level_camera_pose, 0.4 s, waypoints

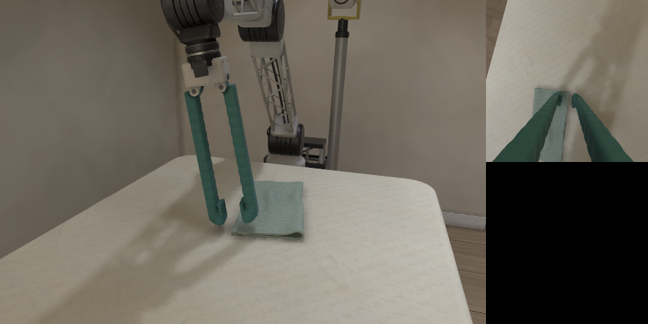R -19 351 751, 17 98 -3, -97 17 15, 35. Camera 1237, 0 31 95, 100 0 0
R495588438517598497403517515035

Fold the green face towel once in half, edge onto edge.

R491573444514599498402514515045
